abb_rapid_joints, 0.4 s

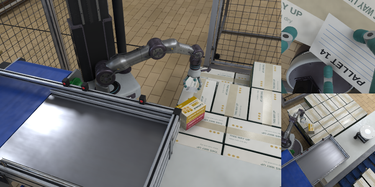R joints -77 63 50 67 121, 175 488 478, 0 1 -100, 71 -70 0, 79, tips 0 -51 123, 38 22 123, -38 22 123. Torso joints 205. Camera 1161 -248 1480, -70 28 -66, 41 91 -4
MoveAbsJ [-76.7,62.8,49.6,67.1,121.3], vmax, fine, tool0;
g_MoveTo 78.8;
Set_thumb [0.0,-51.1,123.0];
Set_index [37.6,21.7,122.8];
Set_middle [-38.0,21.9,122.8];
Set_torso [204.9];

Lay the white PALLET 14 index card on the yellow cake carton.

MoveAbsJ [-76.6,59.8,43.1,76.7,121.2], vmax, fine, tool0;
g_MoveTo 77.4;
Set_thumb [0.0,-51.2,123.0];
Set_index [37.0,21.7,122.7];
Set_middle [-36.9,21.5,122.7];
